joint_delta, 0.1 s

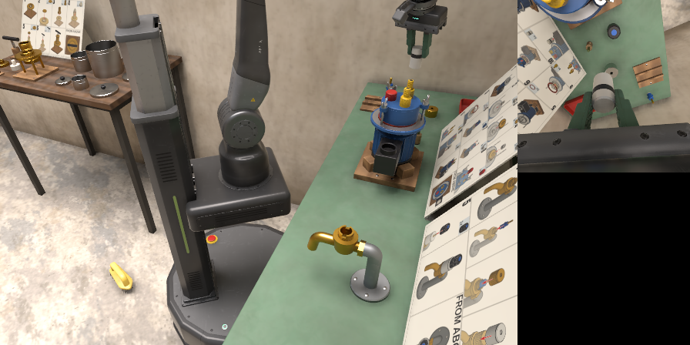R joints 0 17 74 9 77 -35, 544 -28 1045, 21 15 -96, -57 82 0, 28. Torso joints 320. Base. Camera -49 -948 1459, 12 78 -61, 98 -20 -6

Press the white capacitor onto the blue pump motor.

R562463507509543444489 B500500500
